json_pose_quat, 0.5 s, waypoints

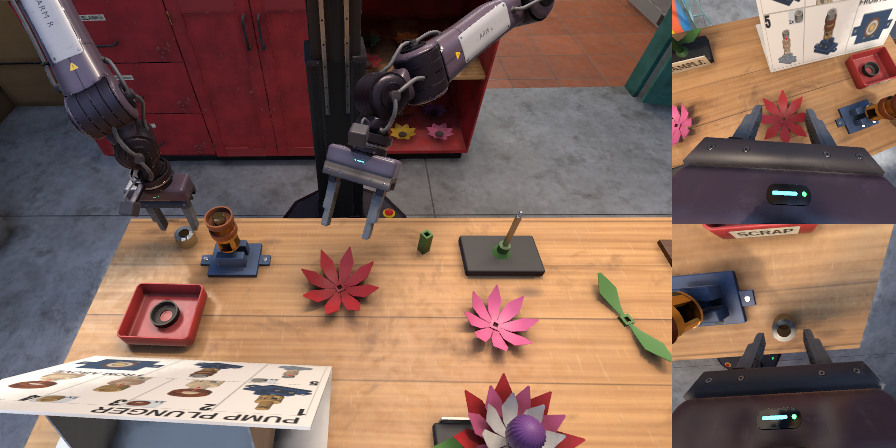R 389 -358 63, 0 0 -100, -9 -100 0, 55. L 517 -19 177, 56 -31 -77, -47 -88 0, 61. Base. Camera 927 -45 678, -64 1 -77, 6 100 -4
{"right": {"position": [0.389, -0.358, 0.063], "rotation": [0.000, -0.999, 0.044, 0.002], "gripper": 0.055}, "left": {"position": [0.517, -0.019, 0.177], "rotation": [0.085, 0.912, -0.229, 0.330], "gripper": 0.061}, "base": [0.000, 0.000, 0.000]}

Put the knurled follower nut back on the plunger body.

{"right": {"position": [0.388, -0.358, 0.055], "rotation": [0.000, -0.999, 0.043, 0.000]}}
